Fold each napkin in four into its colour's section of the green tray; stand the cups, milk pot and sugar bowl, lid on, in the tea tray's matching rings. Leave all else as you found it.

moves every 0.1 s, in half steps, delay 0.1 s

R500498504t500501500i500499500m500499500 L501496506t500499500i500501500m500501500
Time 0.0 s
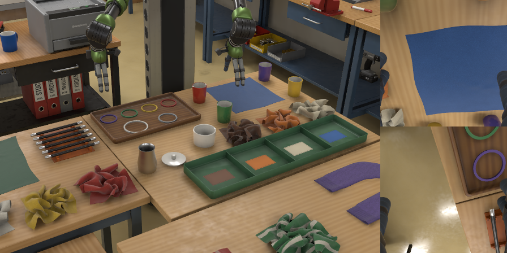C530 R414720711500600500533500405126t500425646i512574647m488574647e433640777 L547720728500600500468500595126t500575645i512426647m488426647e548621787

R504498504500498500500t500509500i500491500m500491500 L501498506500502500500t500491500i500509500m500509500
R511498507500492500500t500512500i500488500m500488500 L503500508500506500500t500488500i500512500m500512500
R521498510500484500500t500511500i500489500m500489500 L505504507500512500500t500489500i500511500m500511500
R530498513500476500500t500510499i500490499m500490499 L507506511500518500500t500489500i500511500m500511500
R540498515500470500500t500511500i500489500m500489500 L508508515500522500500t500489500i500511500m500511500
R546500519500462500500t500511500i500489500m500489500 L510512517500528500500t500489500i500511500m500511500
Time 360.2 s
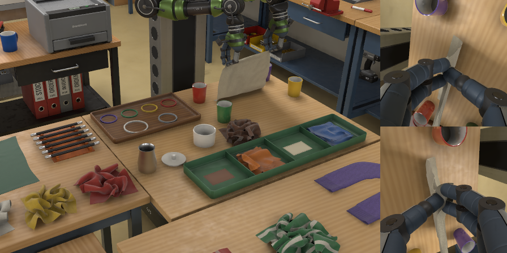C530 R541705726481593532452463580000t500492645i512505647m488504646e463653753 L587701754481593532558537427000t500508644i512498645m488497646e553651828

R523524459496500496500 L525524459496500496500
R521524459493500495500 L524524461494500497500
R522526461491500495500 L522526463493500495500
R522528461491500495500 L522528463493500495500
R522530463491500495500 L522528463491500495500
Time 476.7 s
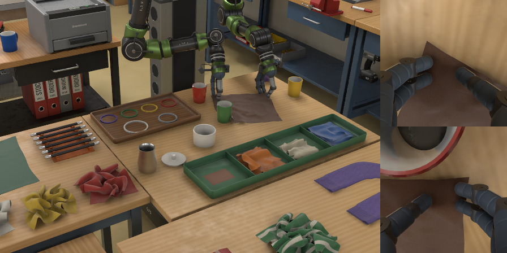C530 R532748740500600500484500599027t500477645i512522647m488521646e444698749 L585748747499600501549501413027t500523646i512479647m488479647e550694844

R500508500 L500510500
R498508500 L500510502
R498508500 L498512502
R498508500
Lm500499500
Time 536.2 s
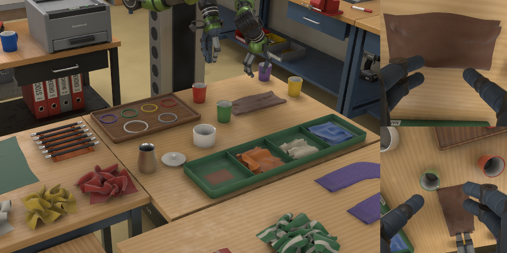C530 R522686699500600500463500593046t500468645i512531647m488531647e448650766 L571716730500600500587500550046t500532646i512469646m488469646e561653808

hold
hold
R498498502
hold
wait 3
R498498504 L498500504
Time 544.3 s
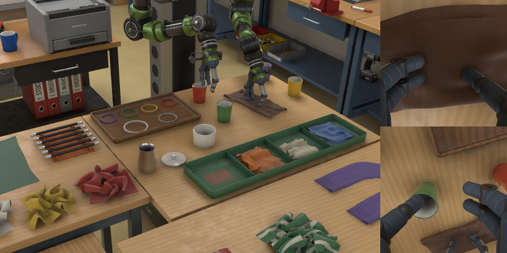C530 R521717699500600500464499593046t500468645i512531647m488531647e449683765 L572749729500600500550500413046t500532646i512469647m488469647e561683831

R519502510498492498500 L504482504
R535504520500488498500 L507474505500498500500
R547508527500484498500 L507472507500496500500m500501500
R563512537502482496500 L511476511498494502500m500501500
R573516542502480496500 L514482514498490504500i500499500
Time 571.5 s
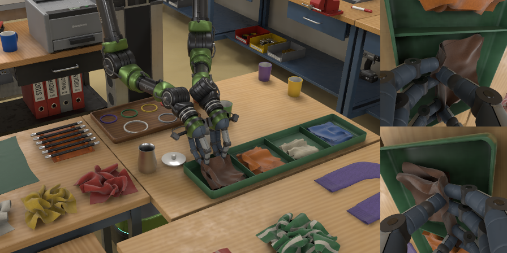C530 R516740601532588465459546578000t500494645i512509645m488507648e435697701 L531740610517588456546453424000t500499644i512486644m488490649e512690735

Rt500487501i500508501m500510499 Lt500517502i500497503m500492498
Rt500486502i500508502m500511500 Lt500519502m500491498
Rt500493501i500504501m500506500 Lt500509501m500494500
Rt500498500 Lt500503500m500498500
Rt500501500
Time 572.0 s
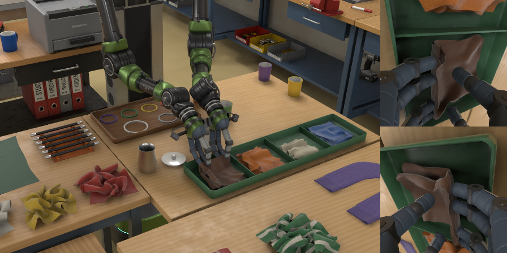C530 R515740601532588465459546578019t500481646i512517647m488517646e435697700 L531740610517588456546454424019t500519645i512483647m488483646e512690735

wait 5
L498498502
R500496504 L498500500
hold
hold
hold
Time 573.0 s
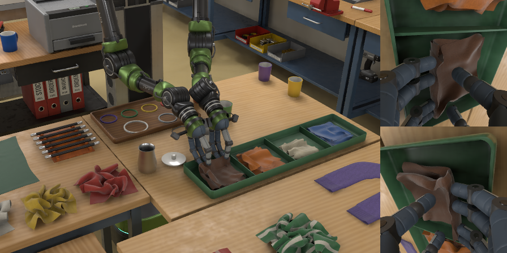C530 R516740601532588465459546578018t500482646i512517647m488517646e435697701 L531740610517588456546453424019t500519645i512483647m488483647e512690735

R497498506 L499496506
R493496509 L495494511
R490492515 L492490517
R486488520 L491488523
R486482522 L489482525
R486476522502500500500 L489476523
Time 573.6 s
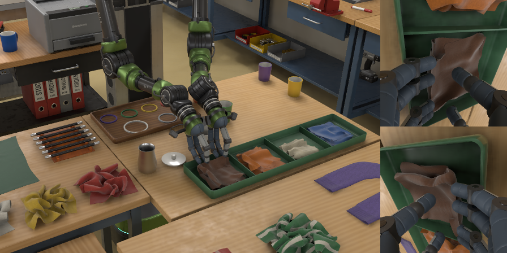C530 R514739602532588465459546578018t500482646i512517647m488517646e433697702 L530739612517588456546453424019t500519645i512483647m488483647e512691737

R488470520502500502500 L490470521502500502500
R488466520504500504500 L490466519504500504500
R492462515504500504500 L492462515506500503500
R493460513506500503500 L492462515506500503500
R493460511506500503500 L495462513506500503500
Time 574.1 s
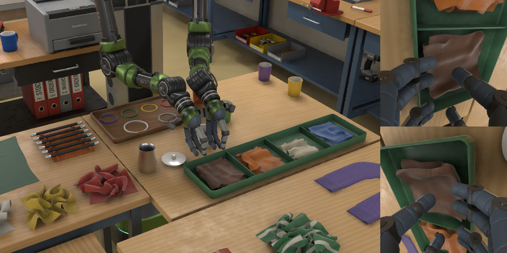C530 R512733606531589467458544579018t500482646i512517647m488517646e431698705 L528733616515589458546456423019t500519645i512483647m488483647e511692740

R491460511507500505500 L498462514507500505500
R491464509507500505500 L502464514507500505500
R493466507507500505500 L504466514507500505500
R495474505506500503500 L503472510506500503500
R496480502 L503478508
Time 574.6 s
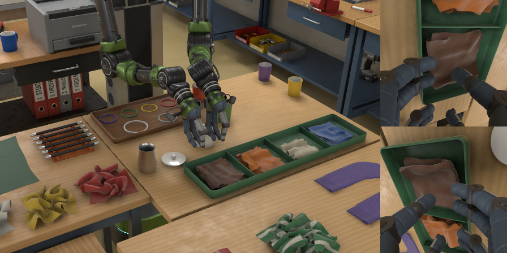C530 R510726608528592471457539581018t500482646i512517647m488517646e432698704 L527726619513592462548461421019t500519645i512483647m488483647e511692740

R498488502
hold
hold
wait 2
R508494503t500492500i500508500m500508500 L510494503t500508500i500491499m500491500
R517488504498498498500t500483500i500517500m500517500 L521490504496498500500t500517500i500483499m500483500
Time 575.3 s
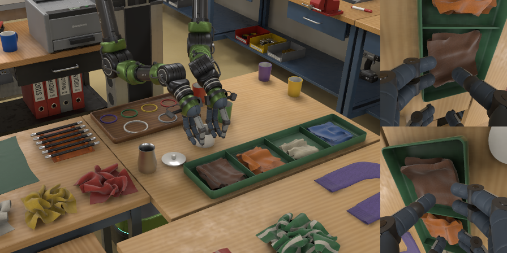C530 R510724608528592473457537582018t500482646i512517647m488517646e433697703 L528724619512592463548462421019t500519645i512483647m488483647e512692739

R533482504494498497500t500476500i500524500m500524500 L539482506494498499500t500524500i500475500m500476500
R545478503490498497500t500473500i500528500m500528500 L553476506490498499500t500527500i500472500m500472500
R558474499487500495500t500472500i500529500m500529500 L567472504488498499500t500528500i500471500m500471500
R568474496487498495500t500473500i500525500m500527500 L577474503486498500500t500528500i500473500m500472500
R575476491487500493500t500476500i500522500m500526500 L580480497486496500500t500523500i500477500m500477500
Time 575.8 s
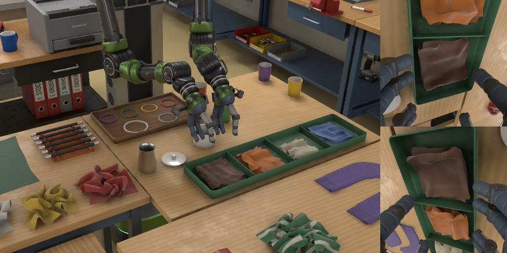C530 R516721608529590469456541580079t500451646i512547647m488547647e435697702 L535721619513591459549459423079t500549646i512452647m488452647e514693741

R579480487487500493500m500517500 L581484490488496501500t500514500i500486500m500486500
R580484481487500493500t500490499i500511499m500510499 L581488483491494505500t500510499i500490499m500490499
R582486476489500493500i500507499 L580490479495492507500
R583488470489502493500 L579494473495492507500t500503500
R585490468489502493500 L579494469497492506500
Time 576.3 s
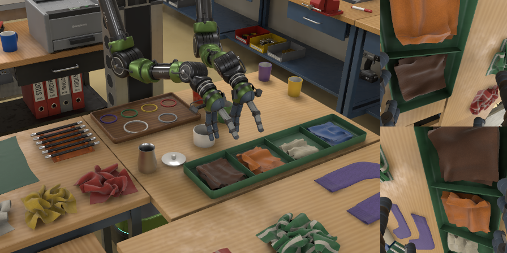C530 R532717604533586462458550576126t500426646i512572647m488573647e444693697 L551718617512588454552454428126t500574645i512427647m488427647e519692740

R585490466489502493500 L576496465497492506500
R585492466489502493500 L576494463497492506500
R585494466489502495500 L572496461497492506500
R582496464491500495500 L570498462497494506500
R583500466 L568502460
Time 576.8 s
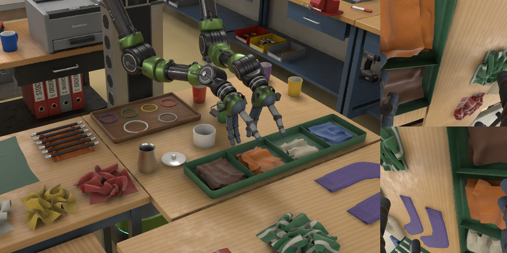C530 R549716597536582455462556573126t500425645i512574646m488574646e456686690 L567717610511587452558456432126t500575646i512426646m488426646e526686731

R581504466 L566508460
R575508469 L560512461
R567510472 L552514464
R552508480500500500500 L541512471
R539506485 L530508478
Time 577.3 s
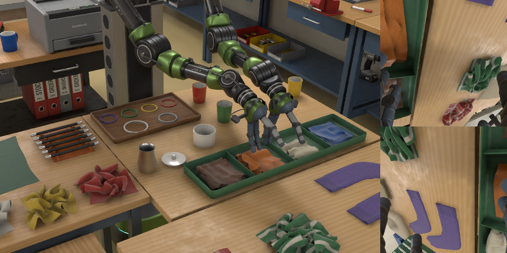C530 R565718590537581454462559572126t500425645i512574646m488574646e470673681 L580720601510587452560456433126t500575646i512426646m488426646e533678721

R521502493 L517504488
hold
R500496502
hold
hold
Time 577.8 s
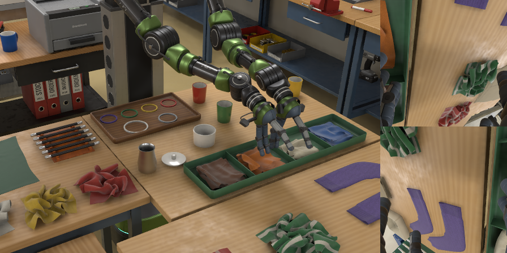C530 R571719588537581454462558572126t500425645i512574646m488574646e476665678 L584721598510587452560456433126t500575646i512426646m488426646e536674718

hold
hold
hold
R492494503
hold
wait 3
